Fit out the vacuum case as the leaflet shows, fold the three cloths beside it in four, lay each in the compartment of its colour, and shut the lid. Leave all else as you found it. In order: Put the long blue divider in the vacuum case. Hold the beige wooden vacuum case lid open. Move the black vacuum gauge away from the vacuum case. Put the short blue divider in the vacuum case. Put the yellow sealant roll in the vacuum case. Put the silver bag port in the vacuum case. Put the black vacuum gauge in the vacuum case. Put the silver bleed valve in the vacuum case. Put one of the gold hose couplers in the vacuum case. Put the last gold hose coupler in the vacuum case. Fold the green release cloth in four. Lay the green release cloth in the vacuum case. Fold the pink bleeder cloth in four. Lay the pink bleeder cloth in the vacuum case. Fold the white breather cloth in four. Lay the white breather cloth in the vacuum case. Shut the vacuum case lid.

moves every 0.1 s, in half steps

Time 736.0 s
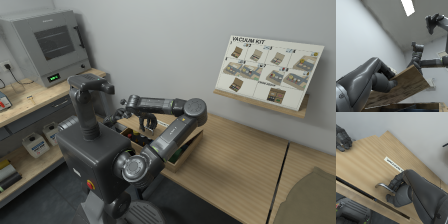C537 R457677449488598483558520579017t515531625i521562626m504563625r488563622l472567610e521620406 L421686487582500442482595475000t516465625i525451625m504449624r488448620l472449609e352721441

Rt500505500i500495500m500495500r500495500l500494500 Lt501464482i495511495l500503499
Rt499505500i500494500m500495500r500495500l500494500 Li494509496m500504498
Rt499505500i500494500m500495500r500495500l500494500
Rt500505500i500494500m500495500r500495500l500494500 Lt502463481i497513494m501506497l502504499
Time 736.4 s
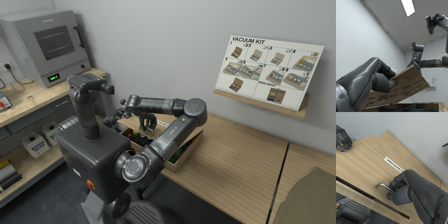C537 R457677449488598483558520579006t515535625i521556626m504557625r488557622l472561610e521620406 L421686487582500442482595475000t515464625i523449626m504448625r488448620l471449610e352721441

Rt500505500i500495500m500495500r500494500l500494499
Rt500505500m500496500l500495499
Rt500505498i500495498m500499499r500495500l500498499 Lt502465482i497514494
Rt502516493i499489495m501498498r500497499l501499500
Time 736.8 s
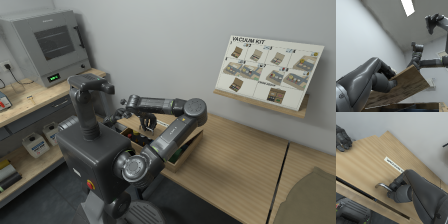C537 R457677450488598483558520579000t515539625i521552626m504551625r488552622l472555609e521620406 L421686487582501442482595476000t515464625i523449626m505448625r488448620l472449610e352721441

Rt503526488i498485493m501496497r500496498l501498500
Rt504527487i498486493m501495497r501495498
Rr501496498l501496499 Li496515493l503505498
Rt504524488
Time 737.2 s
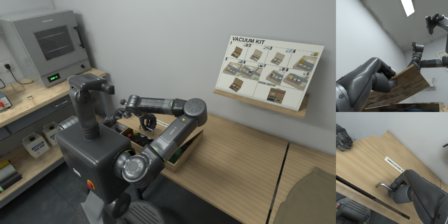C537 R457677449488598483558521579000t514542623i518551625m505549623r488550622l472556610e521620406 L421686487582500442482595476000t516464625i525449626m505448625r488448620l472449610e352721441

Ri502485494l501495498
hold
Rl501496499 Li491516493
Ri503485493
Rr500498499
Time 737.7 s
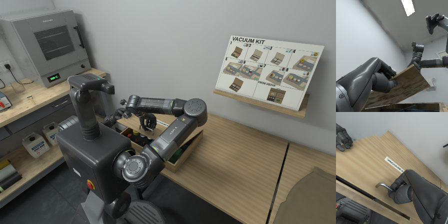C537 R457677449488598483558520579000t514542623i517551625m505549623r488549621l471556610e521620406 L421686487582500442482595475000t516464625i525449626m505448625r488448620l472449610e352721441

Lt503464482m500506497l504505498
Rt504524489
Rt504525489l500496499 L502498498500500500500
Rt504525488
hold
Rl501495499
L502496498500500500500
hold
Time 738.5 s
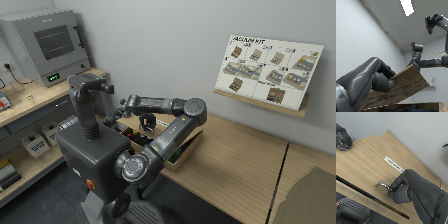C537 R457677450488598483557520579000t514542623i517550625m505549623r488550622l471555610e521620406 L421686487582500442483596476000t515464625i524449626m504448625r488448620l473449610e352721442

Rt504525488
Rl501494498 Li495518491
Rt503525488 L502498498t503468485i495517492m500505497l504503498
Lt501485495i498507497m500502499r500501500l501502499
Lt500501500i501500500m500499500r500499500l499500500
Li500499500l499499500
Lt500501499i500498500m500498500r500498500l500498500
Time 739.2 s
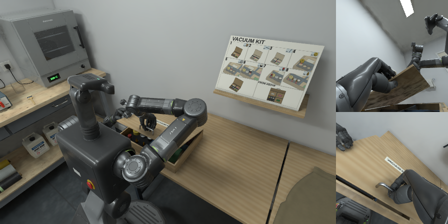C537 R457677450488598483557521579000t514542623i517550625m505549623r488549622l470555610e521620406 L421686487582500442483596476004t515466625i524448626m504447625r488447620l473449610e352721442

Lt500501499i500497500m500497500r500497500l500497500
Lt500503499i501496500m500496500r500495500l501496500
Rt502525488r500499499 L500498498t500507500i500487500m500490501r500490501l500486500
Lt500511500i499484500m500486501r500487501l500486500
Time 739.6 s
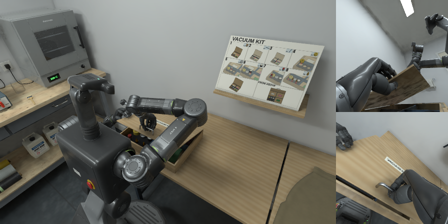C537 R457677450488598483557521579000t514541623i517550625m505549623r487549621l470555610e521620406 L421686487582500442483596476012t515470624i525443626m504443625r488442621l473443610e352721441

Lt500508500r500489501
Rr500499500 Lt500504500i497493500m500493500r500493500l500492500
Ll499494499
Lt500499500i498500499r500498500
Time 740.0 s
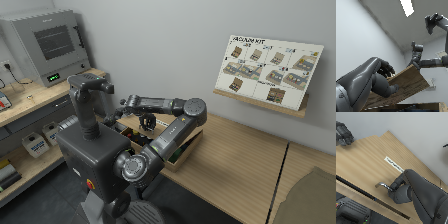C537 R457677450488598483557521579000t513542623i517550625m505549623r487550622l470555610e521620406 L421686487582500442483596476032t515477624i522430626m504431625r488431621l473430610e352721441

hold
Rr500498499 Ll500499500
Rt502525488
hold
Rt501525488
hold
Rr501499500
Ri502486494
hold
Rr500498499l501494498
hold
L504498496500500502500
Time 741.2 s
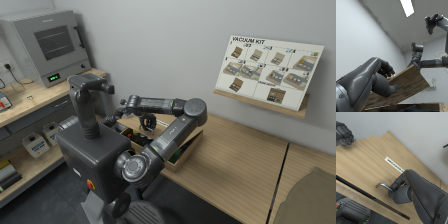C537 R457677450488598483557520579000t513541623i517550625m505549623r487549622l470555610e521620406 L421686487582500442483596476031t515476624i521430625m504431625r488430621l473427609e352721441

Rt500526488 L506498496498500502500
hold
Rr500499500l502494498
L500496496
hold
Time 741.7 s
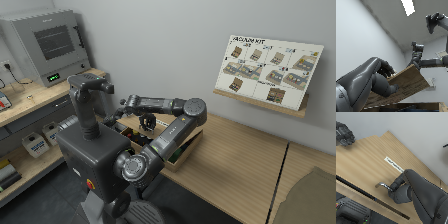C537 R457677450488598483557520579000t513541623i517550625m505549623r487550622l470555610e521620406 L422686487582500442482595475031t515476624i521430625m504431625r488430621l473427609e352721441

L500498498
Rt500526487 L496498502
L492498504
L492498506
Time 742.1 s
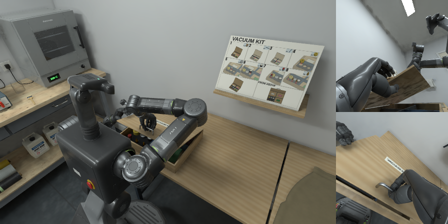C537 R457677450488598483557520579000t513541623i517550625m505549623r487550622l470555610e521620406 L421686487582500442482595475031t515476624i521430625m504431625r488430621l473427609e352721441

L492498504
L492498504
L492498506
L492498506
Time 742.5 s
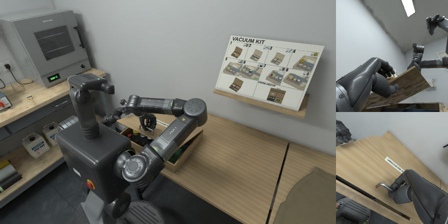C537 R457677450488598483557520579000t513541623i517550625m505549623r487550622l470555610e521620406 L419686489582500442482595475031t515476624i521430625m504431625r488430621l473427609e351720442

L490498504
L490498504
L492498504
L492498504
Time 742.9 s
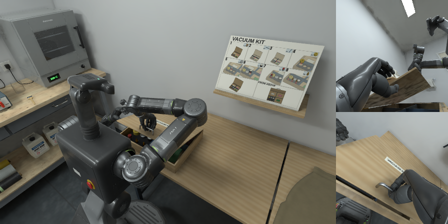C537 R457677450488598483557520579000t513541623i517550625m505549623r487550622l470555610e521620406 L417686490582500442482595475031t515476624i521430625m504431625r488430621l473427609e351720443

L490498504
L490498506
L492498506
L492498504
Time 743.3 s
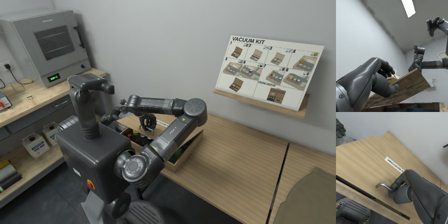C537 R457677450488598483557520579000t513541623i517550625m505549623r487550622l470555610e521620406 L415686492582500442482595475031t515476624i521430625m504431625r488430621l473427609e350719444

L492496504
Rt499526488l502493498 L492496504
L492498504
L490498504
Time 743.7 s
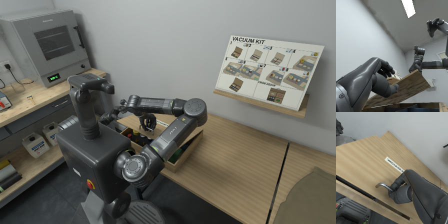C537 R457677450488598483557520579000t512541623i517550625m505549623r487550622l470555610e521620406 L413686493582500442482595475031t515476624i521430625m504431625r488430621l473427609e349719445

L490498504
L492498504
L492498504
Rl503493498 L492496504
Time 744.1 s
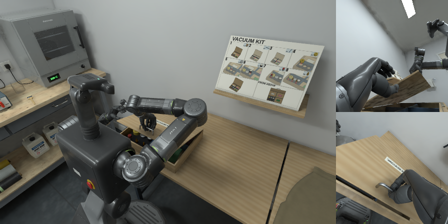C537 R457677450488598483557520579000t512541624i517550625m505549623r487550622l470555610e521620406 L410686495582500442482595475031t515476624i521430625m504431625r488430621l473427609e349718446

Rt499526487 L492496504
hold
Rl503492497
hold
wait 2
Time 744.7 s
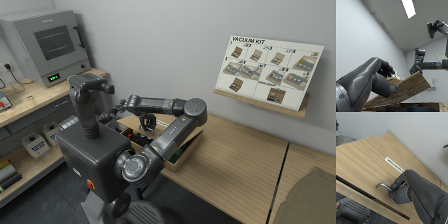C537 R457677450488598483557520580000t512541623i517550625m505549623r487549622l470554610e521620406 L409686496582500442482595475031t515476624i521430625m504431625r488430621l473427609e348718447

R502502496
R500506494
R500508492502504498500
R500508494 L500498498
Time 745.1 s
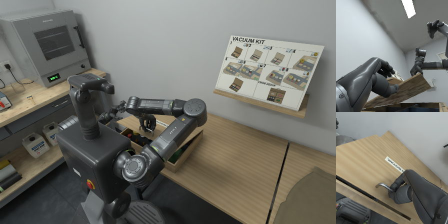C537 R457679449489598484557519580000t512541623i517550625m505549623r487549622l470554610e521621407 L409686496582500442482595475031t515476624i521430625m504431625r488430621l473427609e348718447

R498508494i503487494
R500508494502502500500
R500508494i501490496
R498508494t498526487i496502501r501495498l500493498
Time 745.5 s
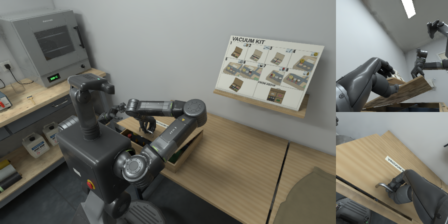C537 R456681448489598485557519580000t513541623i524548624m505549623r487549622l471553610e521622407 L409686496582500442482595475031t515476624i521430625m504431625r488430621l473427609e348718447

R496508494502502498500i496503502l500494498
R498508494i498497499l501493498
R500508494i499491496r501497499l503492498
R500508494502504500500i498489495
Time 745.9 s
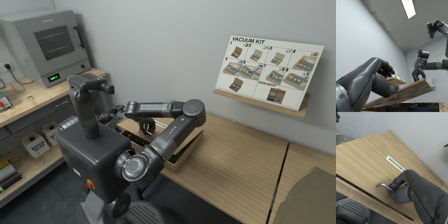C537 R455683448491598486557517580000t512542623i522549625m505550623r487547622l469554611e520622408 L409686496582500442482595475031t515476624i521430625m504431625r488430621l473427609e348718447

R500508494i499493497l504492497
R500508494t499526487i499495498
R500508494
R500508494502504500500r501498499l504492497
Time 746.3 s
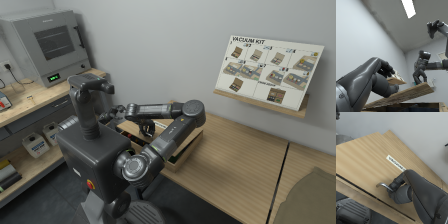C537 R455686447491599486557517580000t512542623i521549625m505550623r487547622l470554611e520624409 L409686496582500442482595475031t515476624i521430625m504431625r488430621l473427609e348718447

R500508496502504498500t500526488l505492497
R500508496
R500508496l505491497
R500508496502502500500t501526487
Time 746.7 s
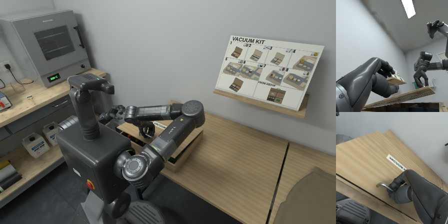C537 R455688447492599487558515580000t512542623i521549625m505550623r488547622l470554611e520625410 L409686496582500442482595475031t515476624i521430625m504431625r488430621l473427609e348718447

R500508496r500499499l506491496
R500508496502504498500
R500508496l506491496
R500508496l505491496
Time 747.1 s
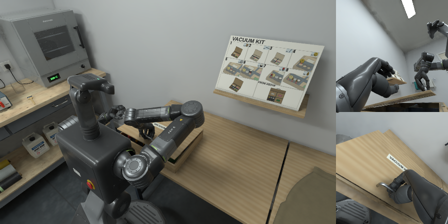C537 R454691446493599488558514580000t512542623i521549625m505550623r488547621l471554611e519626411 L409686496582500442482595475031t515476624i521430625m504431625r488430621l473427609e348718447

R502508496502502500500l505491496
R502508498r500499500
R502508498t501526487
R502508498t502526487l506492497
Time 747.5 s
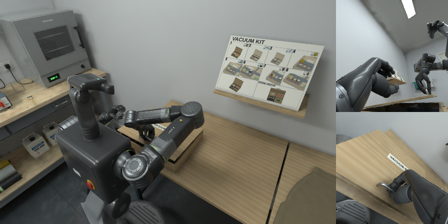C537 R454693446493599489557513581000t512542623i521549625m505550623r487547622l471554610e519627412 L409686496582500442482595475031t515476624i521430625m504431625r488430621l473427609e348718447

R502504498502504498500
hold
R502496500500504500500l504492496
hold
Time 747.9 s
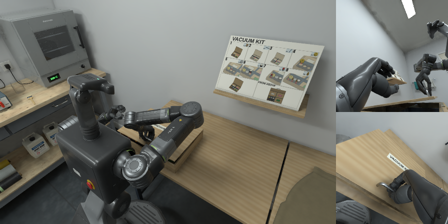C537 R454694445493599490558512580000t513543623i522550625m505550623r487547622l472555610e518628412 L409686496582500442482595475031t515476624i521430625m504431625r488430621l473427609e348718447

hold
R502500500l504493497
R502504500
R502508500502502498500t503525488
R502508500l504493497
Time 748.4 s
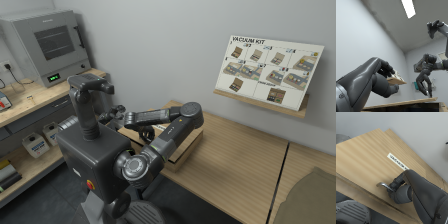C537 R454695445493599490558512580000t513543623i522550625m505550623r487547622l472555610e518628413 L409686496582500442482595475031t515476624i521430625m504431625r488430621l473427609e348718447

R502508500
R502506500l503494497
R502506500
R502504500
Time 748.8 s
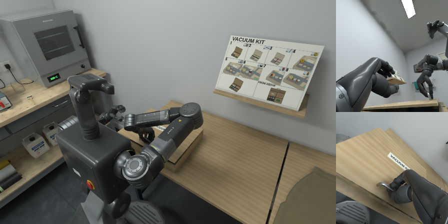C537 R454697445494599491558511580000t513543623i522550625m505550623r487547622l472555609e518630413 L409686496582500442482595475031t515476624i521430625m504431625r488430621l473427609e348718447

R502504500502502498500t503525487l503494498e496494504
R502504500
R502504500
Rt504525488
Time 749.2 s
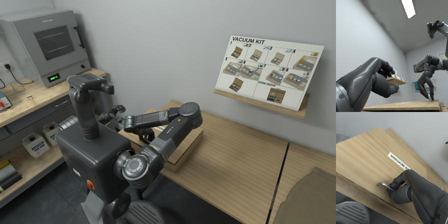C537 R453698445494600492558510581000t513543622i522550625m505550623r487547622l472555609e517630414 L409686496582500442482595475031t515476624i521430625m504431625r488430621l473427609e348718447

R504502502
R504502502
hold
hold
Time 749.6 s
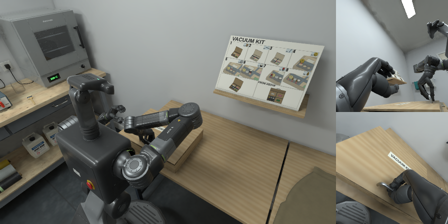C537 R453699445494599492558510581000t513543623i522550625m505550623r487547622l472555609e517630414 L409686495582500442482595475031t515476624i521430625m504431625r488430621l473427609e348718447

hold
R502498502
R502500500
R502502500
R502502500
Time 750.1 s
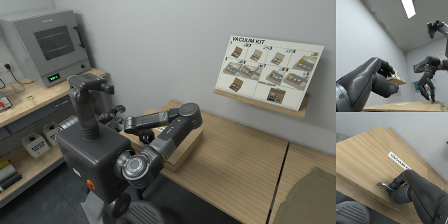C537 R453700444494600492558510581000t513543623i522550625m505550623r487547622l472555609e517631414 L409686496582500442482595475031t515476624i521430625m504431625r488430621l473427609e348718447

R502502500t504525487
R502500498
R502500498
R502502500i499493497
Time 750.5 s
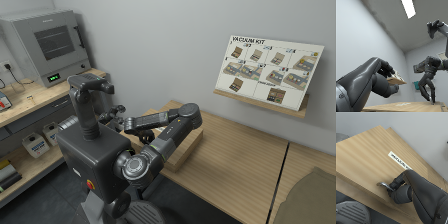C537 R453701444495600492558510581000t513544622i522550625m505550623r487547622l473555609e517631414 L409686496582500442482595475031t515476624i521430625m504431625r488430621l473427609e348718447

R502502500t505525488
R502502500r500499499
R502504500t504524488r501497498l502494497
hold
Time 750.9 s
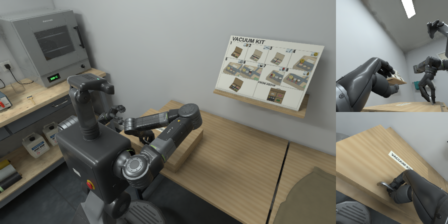C537 R453702444495600492559510580000t514545622i522550625m505551623r488545620l473554609e517632415 L409686496582500442482595475031t515476624i521430625m504431625r488430621l473427609e348718447

R502504500t505522489i498486493l500499500
R502506500
R502498500500500500500
Ri500487494
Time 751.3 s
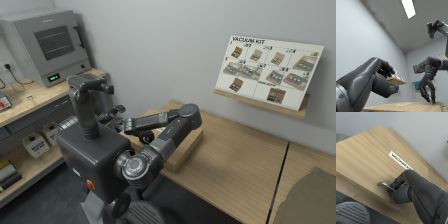C537 R453702444494600492558509581000t512544622i519549624m505551624r488544620l472555610e517632415 L409686496582500442482595475031t515476624i521430625m504431625r488430621l473427609e348718447

Rl500498499
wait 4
R504498498498502500500t506517492i501490496m500498499r499504501l500501500
R504496498t504499499i501504500m499509501r498515503l499508501
R502494500t503480502i502520501m499516501r499524503l499517501
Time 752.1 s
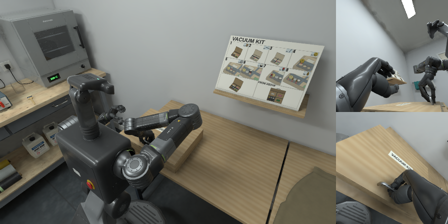C537 R453702444494599492559510580000t512544622i519550625m505553624r487549621l472557609e517632415 L409686496582500442482595475031t515476624i521430625m504431625r488430621l473427609e348718447

Rt503474503i501523501m499521502r499524501l500520500
R500496498t501478502i501521500m500516501r501515499
R500496496i501511500r501510499l501508499
R500496496i501507500m500504500
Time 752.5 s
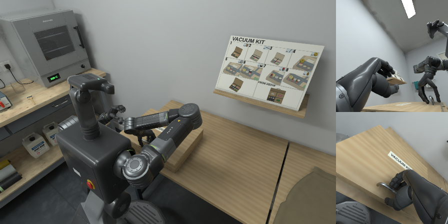C537 R453701444494599492559510580039t515520624i521574625m504574625r487572622l472577610e517631415 L409686496582500442482595475031t515476624i521430625m504431625r488430621l473427609e348718447

R500496498t500499500i501502500
R500494498
R500490498i500499500
R500488496
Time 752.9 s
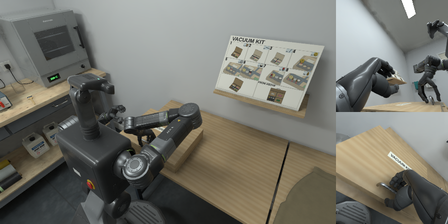C537 R453700444494599492559510580042t515519624i521576625m504575625r488576622l472578609e517631415 L409686496582500442482595475031t515476624i521430625m504431625r488430621l473427609e348718447

R500488496
R500486498
R500486498
R500486498
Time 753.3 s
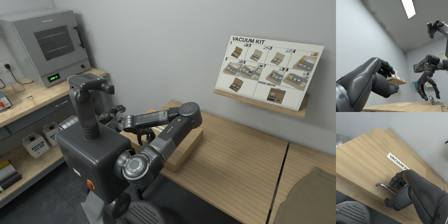C537 R453697444494599492559510580042t515519624i521575625m504575625r488576622l472578609e517629414 L409686496582500442482595475031t515476624i521430625m504431625r488430621l473427609e348718447

R500488496
R500488498
R500486498
R500486498
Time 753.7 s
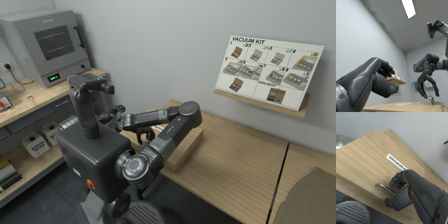C537 R453695444494599492559510580042t515519624i521575625m504575625r488576622l472578609e517628414 L409686496582500442482595475031t515476624i521430625m504431625r488430621l473427609e348718447

R500486496
R502486496
R502486498
R500486498
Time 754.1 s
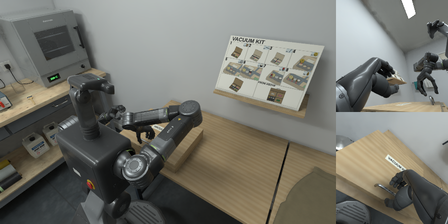C537 R453692444494599492559510580042t515519624i521575625m504575625r488576622l472578609e517627413 L409686496582500442482595475031t515476624i521430625m504431625r488430621l473427609e348718447

R500486498
R500486496
R500488496
R500490498
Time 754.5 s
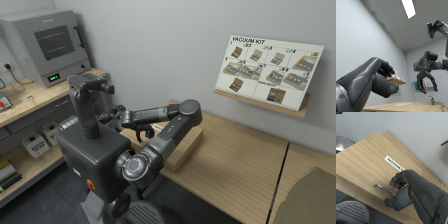C537 R453690443494599492559510580042t515519624i521575625m504575625r488576622l472578609e517625413 L409686496582500442482595475031t515476624i521430625m504431625r488430621l473427609e348718447

hold
hold
R502496498t500499500r500501500 L500496498t500501500i500499500m500499500r500499500l500499500
R502480498498502502500t500494500i500506500m500506500r500506500l500506500 L496484494t500507500i500493500m500493500r500493500l500494500
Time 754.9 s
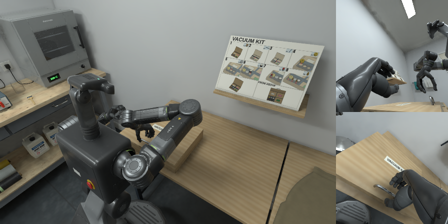C537 R453689444494599491559510580042t515518624i521575625m504575625r488576622l472578609e517625413 L409686496582500442482595475032t515477624i521430625m504430625r488429621l473427609e348718447

R502460498496506504500t500488500i500511500m500512500r500512500l500511500 L492472490t500512500i500488500m500487500r500488500l500488500e502504494
R502452498494508506500t500484500i500516500m500516500r500516500l500514498 L490464490t500517500i500484500m500483500r500485500l500484500e512506492
R504452498494508506500t500482500i500518500m500518500r500517500l500514496 L490464490t500518500i500483500m500482500r500483500l500486499e508504494
R504452500494508506500t500482499i500517500m500518500r500516500l500513495 L490464490t500519500i500482500m500482500r500484500l500488497
